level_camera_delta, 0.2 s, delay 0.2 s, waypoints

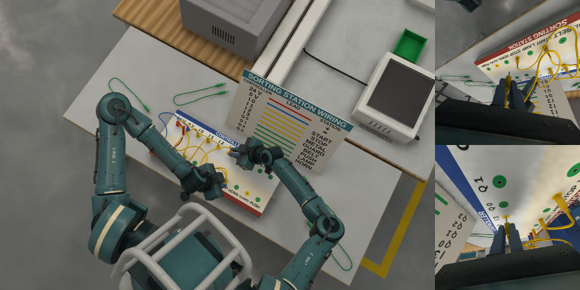R 69 1419 392, -59 76 27, -42 0 -91, 10. L 25 1315 255, 42 90 14, -31 0 95, 11. Base. Camera 1511, 1 96 28, 100 -1 0

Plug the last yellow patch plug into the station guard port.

R495499503499500499490 L501500501501500499489 B500500500
